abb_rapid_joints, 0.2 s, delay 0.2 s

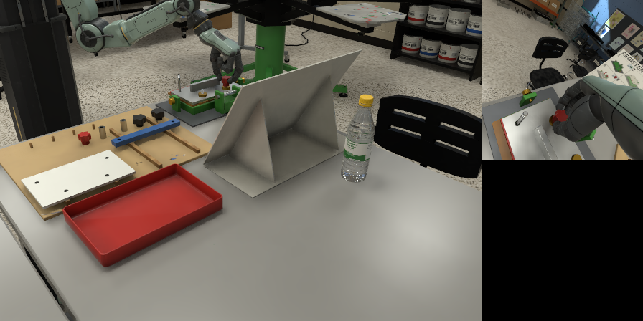R joints -27 12 104 -6 -80 8, 586 260 999, 0 -1 -100, 95 31 0, 23, tips 20 34 148, 31 76 150, 8 76 149, -13 49 71. Torso joints 790. Base. Camera 1441 -847 1502, -50 70 -51, 81 59 1
MoveAbsJ [-27.4,12.1,103.7,-5.9,-79.6,8.3], vmax, fine, tool0;
g_MoveTo 22.5;
Set_thumb [20.5,34.3,148.4];
Set_index [31.0,76.1,149.7];
Set_middle [8.0,75.7,149.4];
Set_ring [-13.3,49.1,71.5];
Set_torso [790.3];
Set_base [0.0,0.0,0.0];

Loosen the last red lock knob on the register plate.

MoveAbsJ [-19.4,15.0,99.6,17.6,-82.0,-27.8], vmax, fine, tool0;
g_MoveTo 7.6;
Set_thumb [19.6,47.8,144.8];
Set_index [29.7,69.6,147.8];
Set_middle [8.0,69.1,146.8];
Set_ring [-13.3,50.5,67.5];
Set_base [-0.1,0.0,0.0];
